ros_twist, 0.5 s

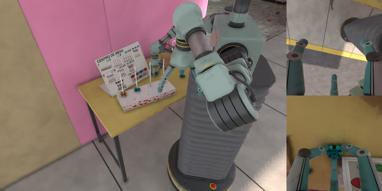R 460 -464 22, 0 0 -100, 89 45 0, 37, tips 0 -26 146, 23 14 146, -24 13 146. L 243 339 545, 0 0 -100, 0 -100 0, 142, tips 0 82 147, 71 -41 147, -71 -41 147. Base. Camera 253 909 988, 17 -73 -66, -98 -19 -4

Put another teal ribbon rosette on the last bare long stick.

right_twist: {linear: {x: -0.002, y: 0.002, z: 0.089}, angular: {x: 0.00, y: 0.00, z: 0.00}}
right_gripper: {position: 0.023}
right_thumb: {thumb_x: 0.000, thumb_y: 0.000, thumb_z: 0.000}
right_index: {index_x: 0.000, index_y: 0.000, index_z: 0.000}
right_middle: {middle_x: 0.000, middle_y: 0.000, middle_z: 0.000}
left_twist: {linear: {x: 0.000, y: 0.000, z: 0.000}, angular: {x: 0.00, y: 0.00, z: 0.00}}
left_gripper: {position: 0.142}
left_thumb: {thumb_x: 0.000, thumb_y: 0.000, thumb_z: 0.000}
left_index: {index_x: 0.000, index_y: 0.000, index_z: 0.000}
left_middle: {middle_x: 0.000, middle_y: 0.000, middle_z: 0.000}
cmd_vel: {linear: {x: 0.000, y: 0.000}, angular: {z: 0.000}}
